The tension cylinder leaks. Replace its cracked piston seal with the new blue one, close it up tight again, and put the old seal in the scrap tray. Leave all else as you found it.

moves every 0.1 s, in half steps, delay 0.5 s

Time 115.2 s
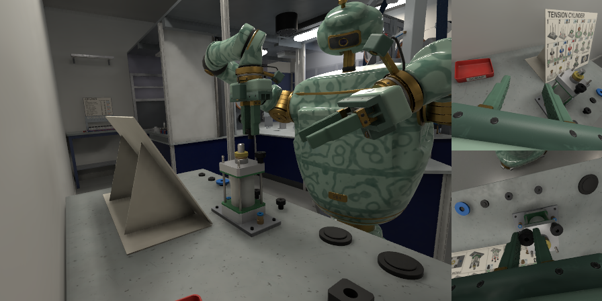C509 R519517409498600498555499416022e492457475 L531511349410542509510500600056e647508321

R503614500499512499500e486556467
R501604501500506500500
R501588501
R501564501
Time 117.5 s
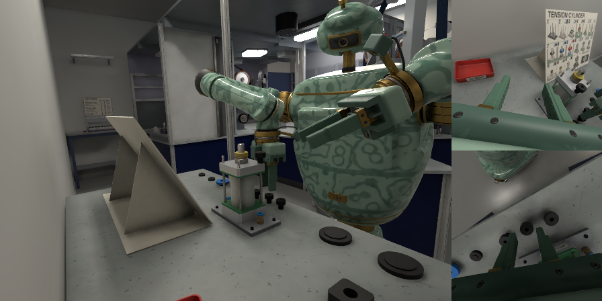C509 R526550413499600499530499405033e485473468 L531511349410542509510500600056e647508321

R500460500500608500500
R500460500499606499500
R499460499499610499500
R497464497500608497500
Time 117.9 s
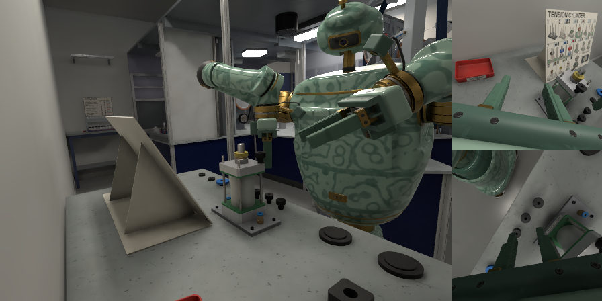C509 R526537413500600498465498406033e486468472 L531511349410542509510500600056e647508321

R499464496501608499500
R497468494501608499500
R496470490500610500500e510482499
R495474486500608500500
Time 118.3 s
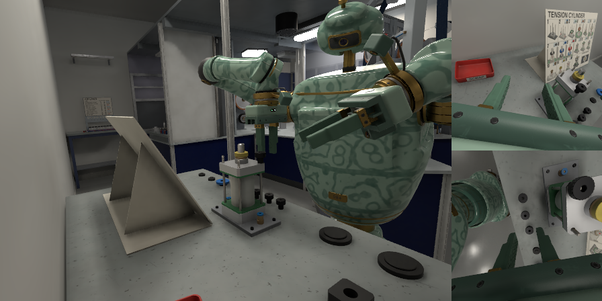C509 R525529413499600498414499449033e488465473 L531511349410542509510500600056e647508321

R495476483500608500500
R495480480499608499500
R494482478499610499500
R493486477499608499500
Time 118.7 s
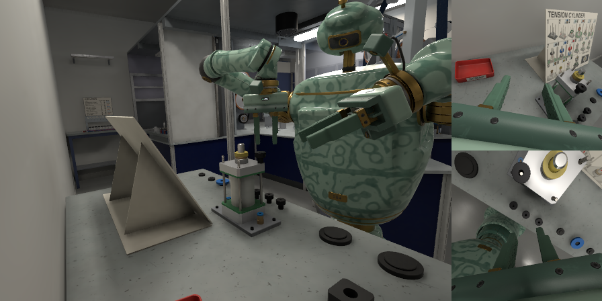C509 R525522411500600499406500534033e489462474 L531511349410542509510500600056e647508321

R491490473501608499500
R490494468501608499500
R490496466499606499500e509496478
R490498466499608499500
